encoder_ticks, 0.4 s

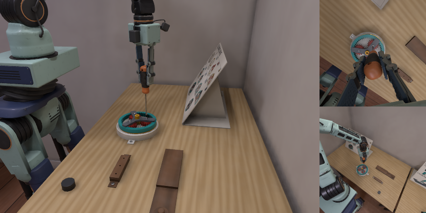R joints -66 43 -70 126 55 51 86, 402 67 217, 0 1 -100, 83 -56 0, 31. Torso joints 450. Base. Camera 600 -701 466, -17 89 -42, 98 19 -1
1292,2536,1256,3487,2678,2633,3021,31,450,0,0,2048

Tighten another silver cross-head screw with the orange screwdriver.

1254,2636,1179,3489,2765,2716,3526,20,450,0,0,2048
